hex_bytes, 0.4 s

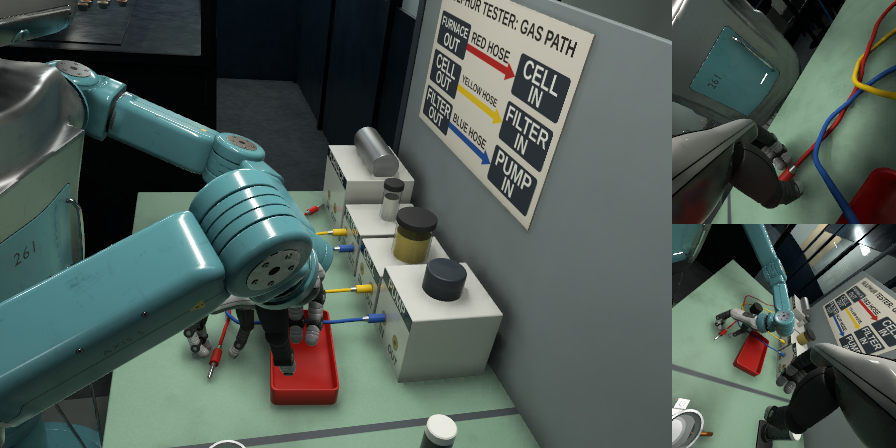R 4 404 426, 15 99 -4, 24 0 97, 30, tips 15 24 124, 21 69 125, 4 69 125. L -112 640 659, -6 99 -15, 100 5 -5, 28, tips 15 -25 124, 21 -68 125, 4 -68 125. Base. Camera 656, 6 51 86, 99 -11 0

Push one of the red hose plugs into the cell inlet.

800800800800800800AE5800800800800800800800800800800800800800800800CF68017BA8007FF8477FA80084C7FF800800800
